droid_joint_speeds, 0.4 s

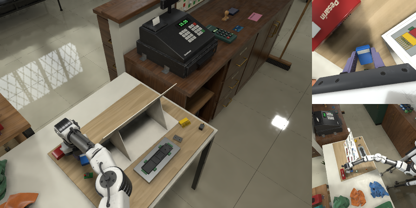R joints 49 88 -105 49 95 -81 -154, 837 -299 37, -7 -5 -100, -43 -90 7, 39. Torso joints 678. Base. Camera 233 -137 1004, 44 -49 -75, -75 -66 0

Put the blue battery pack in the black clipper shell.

[0.01, 0.02, 0.02, 0.03, 0.00, -0.02, 0.01, 1.00, 0.000, 0.000, 0.000, 0.000]
